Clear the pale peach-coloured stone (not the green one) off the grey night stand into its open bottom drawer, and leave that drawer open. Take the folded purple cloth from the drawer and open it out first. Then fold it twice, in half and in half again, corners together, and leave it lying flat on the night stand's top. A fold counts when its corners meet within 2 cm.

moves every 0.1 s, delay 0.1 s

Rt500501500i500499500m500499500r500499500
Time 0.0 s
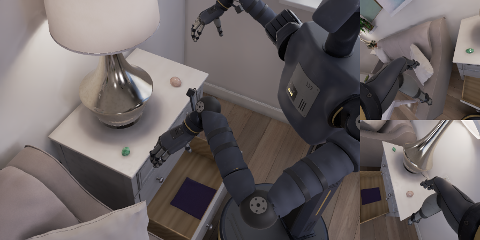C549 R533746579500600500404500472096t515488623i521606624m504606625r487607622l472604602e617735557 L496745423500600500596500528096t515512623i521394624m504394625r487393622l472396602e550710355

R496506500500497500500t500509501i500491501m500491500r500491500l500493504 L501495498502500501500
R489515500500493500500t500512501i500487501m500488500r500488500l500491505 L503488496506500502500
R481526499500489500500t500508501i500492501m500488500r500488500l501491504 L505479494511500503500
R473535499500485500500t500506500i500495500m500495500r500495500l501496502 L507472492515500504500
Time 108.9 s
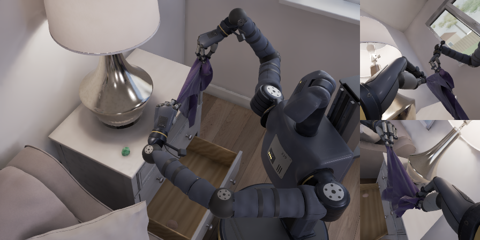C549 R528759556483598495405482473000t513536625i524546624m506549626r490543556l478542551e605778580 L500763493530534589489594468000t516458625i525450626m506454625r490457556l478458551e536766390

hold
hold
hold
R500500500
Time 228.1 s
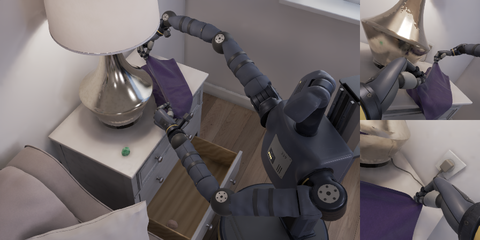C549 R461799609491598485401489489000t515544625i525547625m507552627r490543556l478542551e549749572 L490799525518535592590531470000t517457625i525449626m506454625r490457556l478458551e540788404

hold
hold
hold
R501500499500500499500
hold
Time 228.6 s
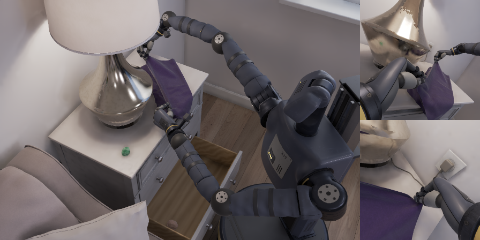C549 R461799610491598485401489489000t515544625i525547625m507552627r490543556l478542551e548750572 L490800525518536592590532470000t517457625i525449626m506454625r490457556l478458551e541789404

hold
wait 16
R500500500 L500501500
R500505500e500506500 L500506500e500505500
R500514500e501514501 L500514499e499512499
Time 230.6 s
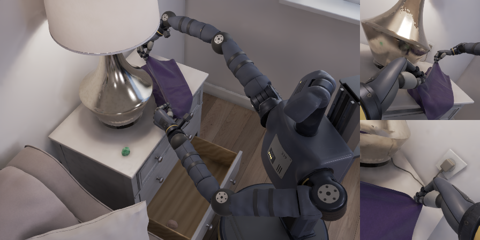C549 R461800609492599485401490489000t515544625i525547625m507552627r490543556l478542551e548750571 L489800525518536592590532470000t517457625i525449626m506454625r490457556l478458551e541789404

R500521500e501520501 L500520499e501521500
R500523500e500520500 L500522500e503526501
R500519500e500518500 L500520500e501523501
R500512499e500516499 L500513500e497511499
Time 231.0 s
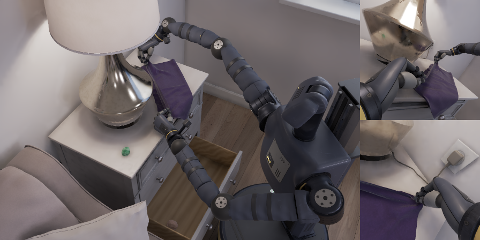C549 R461809610492599485401490489000t515544625i525547625m507552627r490543556l478542551e548757572 L489809525518536592590532470000t517457625i525449626m506454625r490457556l478458551e541798404

Le497502498
hold
Lt502471486i494516493m498513492
L501501499t501479491i496513495m498510495r500499499l500500499
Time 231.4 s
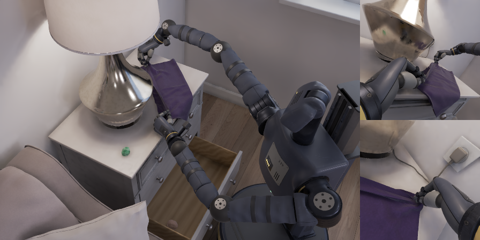C549 R461811609492599485401490489000t515544625i525547625m507552627r490543556l478542551e548761571 L489811525518536592590532470000t517457625i525449626m506454625r490457556l478458551e540800404

Li494512495
hold
Lt500477490m497509494
Lt500476490i494512495m497509494
Lr500500501
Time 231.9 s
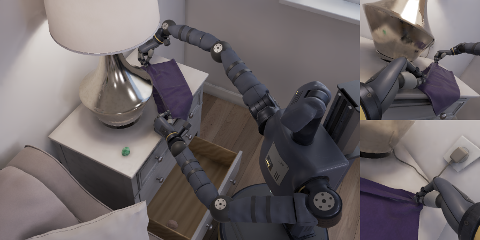C549 R461811609492599485401490489000t515544625i525547625m507552627r490543556l478542551e548761571 L489812525518536592590532470000t518458625i526450626m507454626r490456555l478458550e541800404

Lt500475489i495513495m497510494l501500501
Lt500474488i496514494m497510493
Lt501473488i496515494
Lm498511493
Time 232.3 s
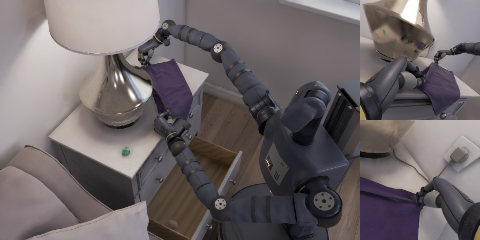C549 R461811609492599485401490489000t515544625i525547625m507552627r490543556l478542551e548761571 L489812525518536592590532470000t518458625i525448626m507454625r490456556l478458551e541800404

Lt500475489i494514494m498510493
Lt499482493i494509497m499507496r500500499l500500499
hold
hold
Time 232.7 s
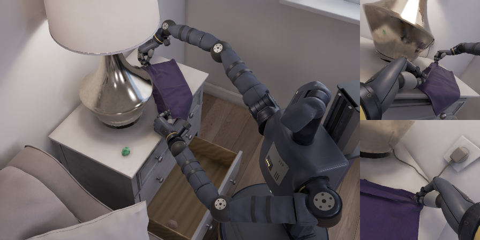C549 R461811609492599485401490489000t515544625i525547625m507552627r490543556l478542551e548761571 L490812525518536592590532470000t518457625i528450626m506454625r490456556l478458551e541800404

Li494510496
Lt499481493l500500501
Li495511496
Lt499480492i496512495m498508495
Lt500479492i496513495
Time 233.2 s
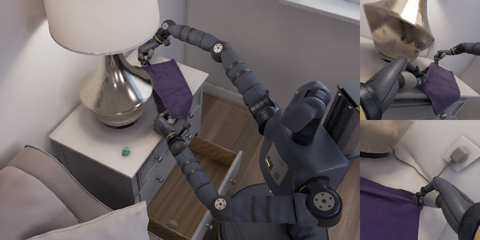C549 R461811609492599485401490489000t515544625i525547625m507552627r490543556l478542551e548761571 L490812525518536592590532470000t518457625i525448626m507454625r490457555l478458551e541800404

Lt500479491l501500500
Lt499478491i495514495
Lt499478490m498510494
Lt499477490
hold
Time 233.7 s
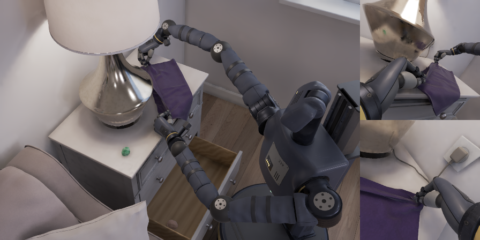C549 R461811609492599485401490489000t515544625i525547625m507552627r490543556l478542551e548761571 L490812525518536592590532470000t517458625i525449626m505455625r490457555l478458551e541800404

Lt500476490i495513495
Lm501508495
Lt501475489i496514494
Lt501474489i497515494
Lt501474488m499510494
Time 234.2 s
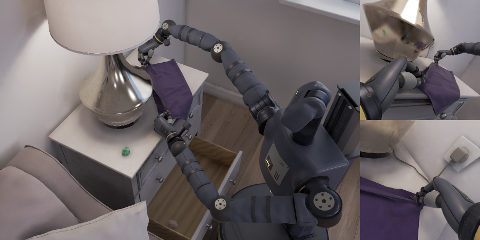C549 R461811609492599485401490489000t515544625i525547625m507552627r490543556l478542551e548761571 L490812525518536592590532470000t517457625i524448626m505455625r490457555l478458551e541800404

Lt501473488
R500500500
R499501499
R498501498500499499500 L498500499
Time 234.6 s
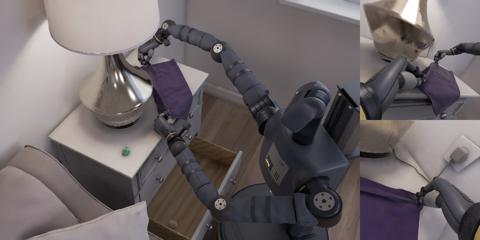C549 R461811609492599485401490489000t515545625i525547625m507552627r490543556l478542551e548762571 L490812525518536592590532470000t518457625i526448626m506455625r490457555l478458551e541800404

R497501498 L497500498500499499500
R496503498501498498500 L497500497t500472487m498511493
R495504497501498498500 L496500497501499500500t500476489i495514494m498509494
R494504496500498498500 L496501497t499482493i496511496m499506496
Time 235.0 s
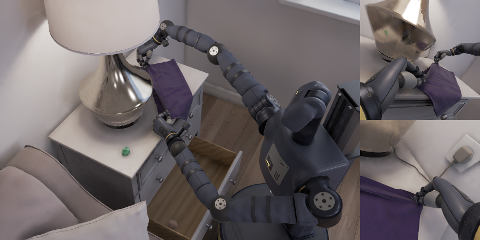C549 R459812609494599486401493487000t515545625i525547625m507552627r490543556l478542551e544763569 L488812524517536592591531471000t518457625i526448626m506455625r490457555l478458551e540800404

R495503497 L497500497500499499500
R496503497500499499500 L497500497500499499500
R498501498500499499500
hold
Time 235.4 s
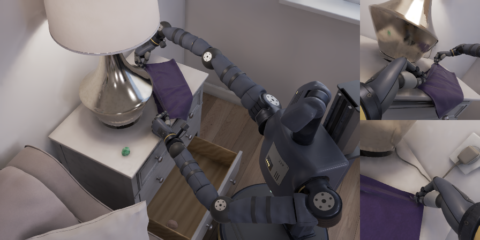C549 R457814607497599485401494485000t515545625i525547625m507552627r490543556l478542551e538766566 L487812523516535592591531472000t518458625i526448626m507454625r490456555l478458551e541801403

R500500499
L500500500
hold
hold
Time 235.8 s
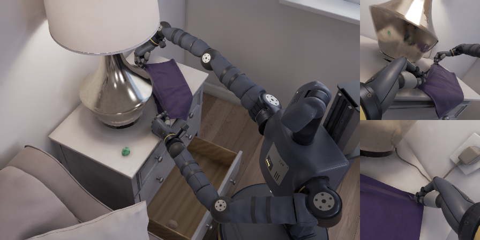C549 R457814607497599485401495485000t515545625i525547625m507552627r490543556l478542551e537767565 L487812523516535592591531473000t518458625i526448626m507454625r490456555l478458551e541802404

hold
hold
hold
hold
R500500500
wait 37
Rt504530486i495489495m498485491r500499501l500500501 Lt498487495i496507498m499502498r500501501l500501501
Rt502508495i499502499m499500496r500500503l500499503 Lt497501498i499496500m500491500r500502504l500500503
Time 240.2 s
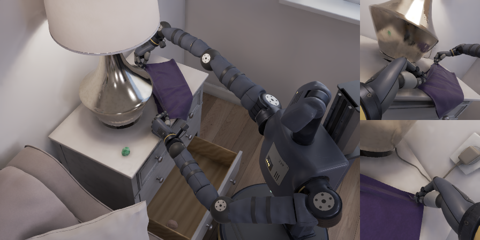C549 R457814607497599485401495485000t514545625i524547625m507552627r490543556l478542551e537767565 L487812523516535592591531472000t518458625i526448626m507454625r490457555l478458551e541802404

Rt501489500i501516501m500514499r500498508l500499505 Lt497514499i500487500m500484501r500501506l500501505
Rt501480500i501519500m500516499r500498505l501498507 Lt498517499i499485500m500480501r500502506l501502505
Rt501476500i500517500m500515500r500499503 Lt499515500i499486498m500484500r500501503l500501504
Rt500487500i499509500m500506500r500500502l501499503 Lt500507500m500492500r500500502l500501503
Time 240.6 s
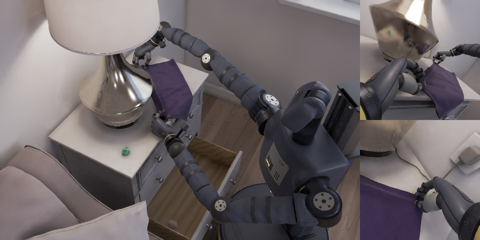C549 R457814607497599485401495485018t515532625i525564625m506566625r490541563l478540557e537768565 L487812523516535592591531473020t515471624i524436626m506437625r490459562l479460556e541802404

Rt500497500i499502500m500501500 Lt500502500r500500502l500501504
Rr500500502l500500501 Li500499500r500500502l501500504
Rm500499500 Lr500500502l501500504
Rr500499501 Lr500500502
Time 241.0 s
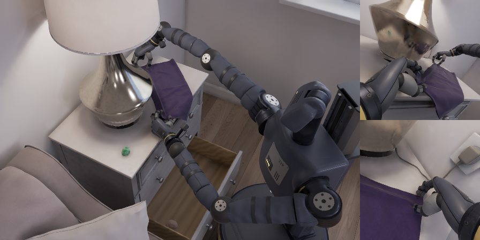C549 R457814607497599485401495485029t515525625i524569625m506569625r490541565l479539559e537768565 L487812523516535592591531473029t515475624i524431625m507431625r490459565l479461560e541802404

Rr500499501 Lr500501501
hold
R499500500500500501500 L498500497
R497500500500500502500 L494499492
R497500500500500503500 L492498488
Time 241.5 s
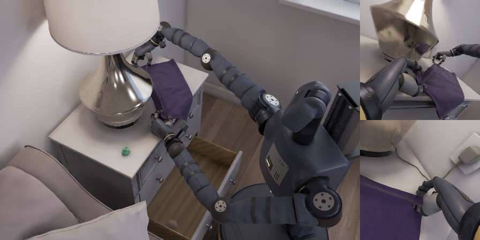C549 R457814607496599485401494485029t515525625i524569625m506569625r490540566l479539560e537768565 L486812523516535592591531472029t515475624i524431625m507431625r490460566l479461562e541802404

R496500499501500504500 L492495486501500499500l500501499
R497500500501501504500 L495489483501501498500e497495485
R497500500500501504500 L497483480502501496500l500500498
R496501500500500504500 L498479478502501495500
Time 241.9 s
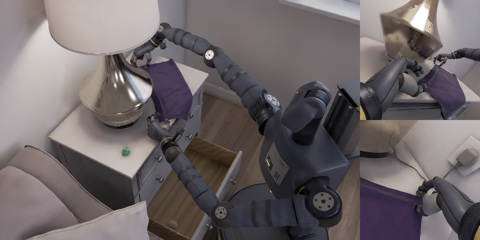C549 R455814607490599486402488485029t515525625i524569625m506569625r490540566l479539560e540765567 L483808516517534593592529472029t515475624i524431625m507431625r490460566l479462561e541804400

R496501500500500504500 L499478477502501494500
R496501500500501504500 L498478476503502494500
R496502500500501504500 L497478475504502493500e499491478
R497500501501500504500t499500499 L496478475504501493500e498487478
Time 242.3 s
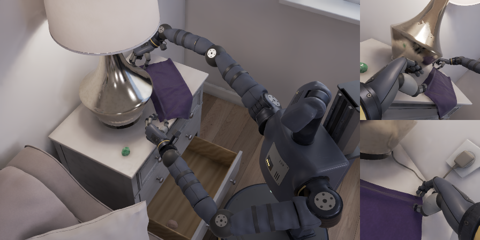C549 R453814607484598486403483486029t515525625i524569625m506569625r490540566l479539560e542765569 L482798505522528594593521472029t515475624i524431625m507431625r490460566l479461560e539798389

R498497500501500504500 L495477475504501493500e499487479
R500489498502500503500 L496480478503502494500e500491484
R503479495504500500500 L497484483502501496500
R506473494505501499500e520485509 L499491489502500497500
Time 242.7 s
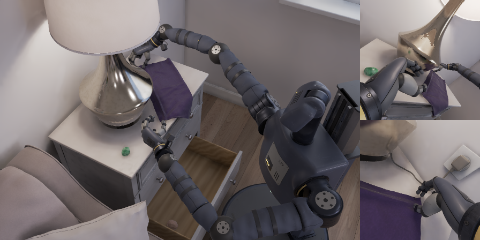C549 R452810607480597489403479485029t515525624i524569625m506569625r490540566l479539560e546763571 L480789495526521594595514471029t515475624i524431625m507431625r490460566l479461560e539792380

R506472494505501499500t500500501
R506475495504500499500
R505478496504500499500 L500500500
R504485497503500499500
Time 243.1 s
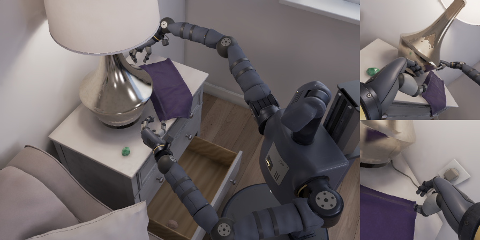C549 R455799605482598496403482485029t515525625i524568625m506569625r490540566l479539560e554756573 L480787493526519595595512471029t515475624i524431625m507431625r490460566l479461560e539792378

hold
hold
R500500500t500499500i500501500 L501502500t500501500i500499500m500499500
R505499496501497500500t500491500i500509500m500509500 L507508498502498500500t500507500i500493500m500492500
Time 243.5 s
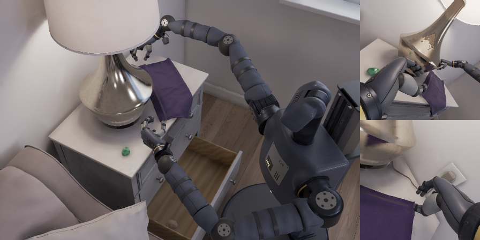C549 R456797604483598498403483484029t515525625i524569625m506569625r490540566l479539560e556754573 L480787493526519595595512471029t515475624i524431625m507431625r490460566l479461560e539792378

R511499491503492501500 L513514496504496499500
R517499485504488502500 L517518496505494498500m500495500
R521500482505485503500 L518520496506494498500
R523500480505483503500 L517522497506494499500
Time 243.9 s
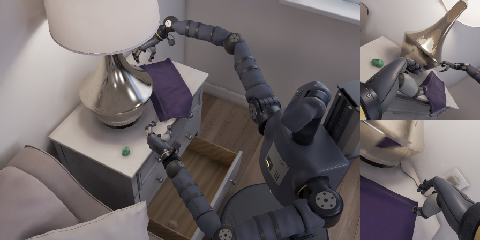C549 R461797600481598500406482470046t514517625i524577625m506577625r490540566l479539560e562754576 L486794492520513597597512479042t515482624i524424625m507424625r490460566l479461560e540793373

R523500480505483502500 L515524497505494499500
R523500480506483502500 L513524497505494499500
R522501479506483503500 L512524499506494499500
R519501477505483504500 L510522500505495499500
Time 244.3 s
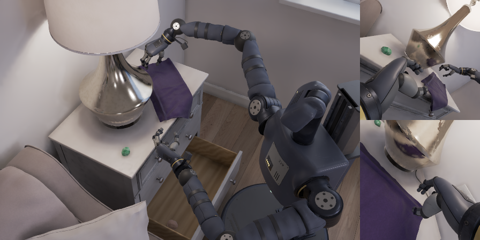C549 R471797591476597504418482446046t514516625i524577625m506578625r490540566l479539560e573752578 L491804491510504599599512489043t515482624i524424625m507424625r490460566l479461560e542796369

R516502476504483504500 L507518500504496499500
R513503475504483504500 L503510500
R511504474504484505500 L501503500501499500500
R508505473504484506500
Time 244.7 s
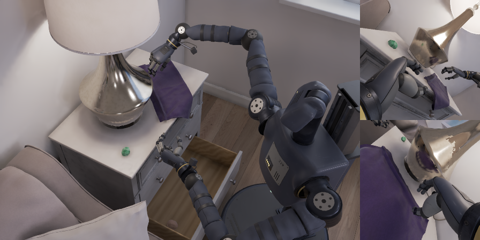C549 R477798580468595504436482425046t514516625i524577625m506578625r490540566l479539560e581751579 L494810491505499600599511495043t515482624i524424625m507424625r490460566l479461560e544804369

R507506472504484506500 L501500500
R506506472504484506500
R506506472504483507500
R506506472503483507500
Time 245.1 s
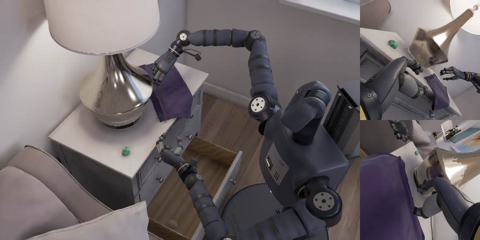C549 R480801568458591501458482411046t514516625i524577625m506578625r490540566l479539560e584753580 L494810491505499600599511495043t515482624i524424625m507424625r490460566l479461560e545805369

R506506472503484506500
R505506472504484506500
R504507473504484506500
R501508474502485506500 L500500500
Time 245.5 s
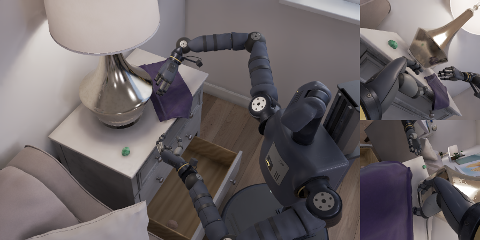C549 R482803555450586495484485402046t514516625i524577625m506578625r490540566l479539560e585756580 L494810491505499600599511495043t515482624i524424625m507424625r490460566l479461560e545805369

R499509475501486506500
R497510475501487505500
R494510477501488505500
R492510478500489505500
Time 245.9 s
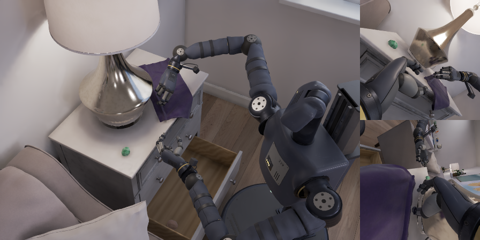C549 R481807543445582486506487401046t514516625i524577625m506578625r490540566l479539560e581760581 L494810491505499600599511495043t515482624i524424625m507424625r490460566l479461560e545805369

R492511480500490504500
R494509483500492503500
R495507487500494503500
R497503493
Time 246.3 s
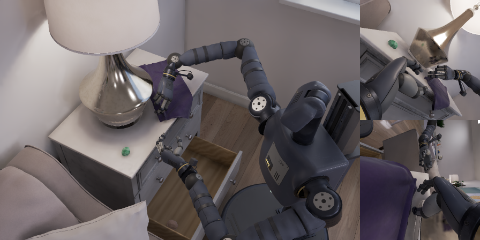C549 R477812535442579478521488403046t514516625i524577625m506578625r490540566l479539560e574765581 L494810491505499600599511495043t515482624i524424625m507424625r490460566l479461560e545804369

R499501498500499500500
hold
hold
R502502500
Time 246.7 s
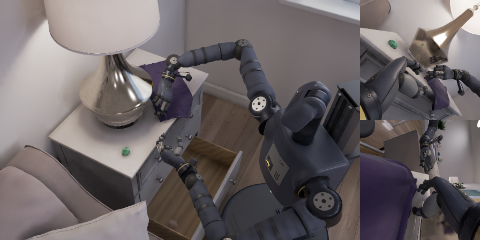C549 R477812534442578477522488403046t514516625i524577625m506578625r490540566l479539560e572766581 L494810491505499600599511495043t515482624i524424625m507424625r490460566l479461560e545804369

R503504501
R502504501
R501503500
R500502500
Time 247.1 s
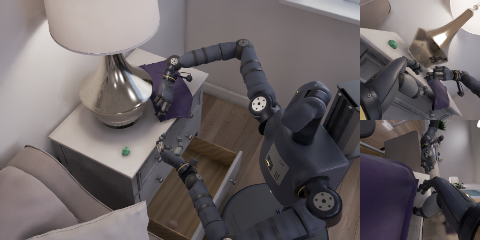C549 R478814534442578477522488403046t514516625i524577625m506578625r490540566l479539560e573766581 L494810491505499600599511495043t515482624i524424625m507424625r490460566l479461560e545805369

R500501500
hold
Rt501499500
hold
hold
R500501500t502499500
hold
hold
R500502500
hold
Rt503499500
hold
Rt504499500
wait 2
R500502499501500500500
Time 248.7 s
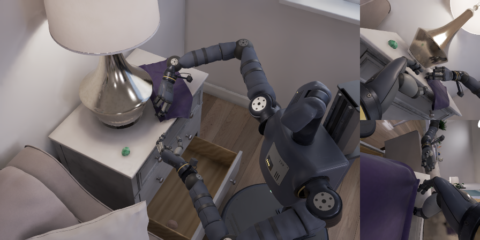C549 R478814534442578477522488403047t514516624i524577625m506578625r490540566l479539560e573766581 L494810491505499600599511495043t515482624i524424625m507424625r490460566l479461560e545805369

R500502499502500501500t505499500
R500502501
R500502503t505499501
R499502505
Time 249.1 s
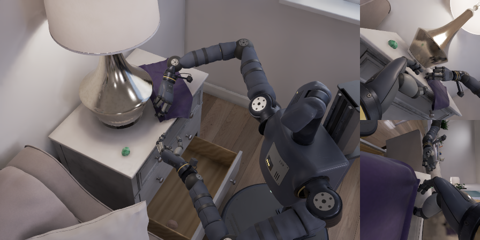C549 R477814534441578479523491403046t515517624i523578625m506578625r490540566l479539560e573765581 L494810491505499600599511495043t515482624i524424625m507424625r490460566l479461560e545805369

R499502506
R499502507t504495501
R499503508
R499503507t504494500
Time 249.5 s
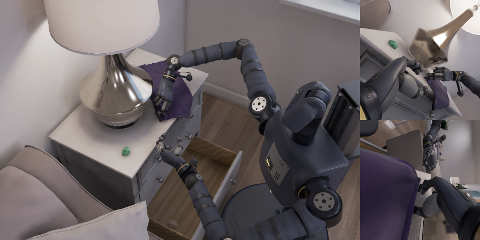C549 R477814537441578479523491403044t515519624i523578625m506578625r490540566l479539560e573765581 L494810491505499600599511495043t515482624i524424625m507424625r490460566l479461560e545805369

R499502505t505493500
R499502503
Rt505494501
hold
Rt504494501
R499503501
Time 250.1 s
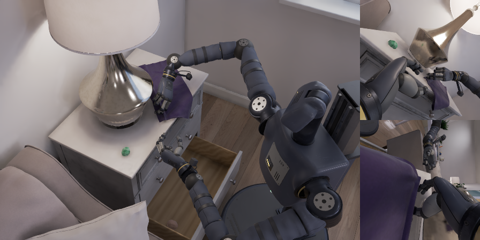C549 R477814538441578479523491403047t515516625i523578625m506578625r490540566l479539560e573765581 L494810491505499600599511495043t515482624i524424625m507424625r490460566l479461560e545805369

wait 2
R500504501502500500500
R500504500504500501500
R500504500503500500500
R499503501t502499500
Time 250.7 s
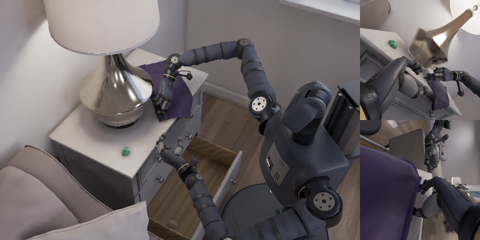C549 R477814538440578482523494403050t516513625i523578625m506578625r490540566l479539560e574765581 L494810491505499600599511495043t515482624i524424625m507424625r490460566l479461560e545805369

R498503502t500507499i501498500m500498500r500500499l500500499
R498504503t500513498i500495499m500495499r500500497l500500497
R498504504t500516498i500492500m500494499l501500497
R497503505t499509498r500500497
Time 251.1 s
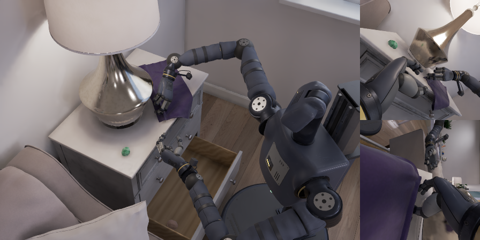C549 R477814539441578481523494403040t516522624i523578625m506574625r490540564l478539558e573765581 L494810491505499600599511495043t515482624i524424625m507424625r490460566l479461560e545805369

R497503505t499502500r500500497l501501498
R497503505t499498501i501494500m500498501l500500498
R497503505t500497501r500501497l500500498
R498503505t500498501r500501499l500501499
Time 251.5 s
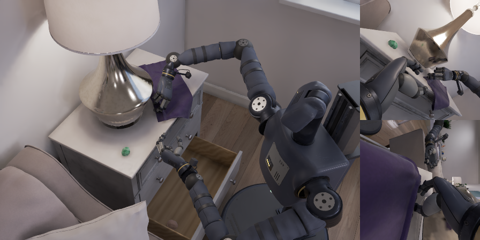C549 R476814541441578481523494403032t515526623i523575626m506571625r490540561l479540555e573766581 L494810491505499600599511495043t515482624i524424625m507424625r490460566l479461560e545805369

Rl500501500
R499504502r499500502l500500501
Rt500499500l500499502
Rr500500503l500499502
Rl501499502
Rt500499500r500500502
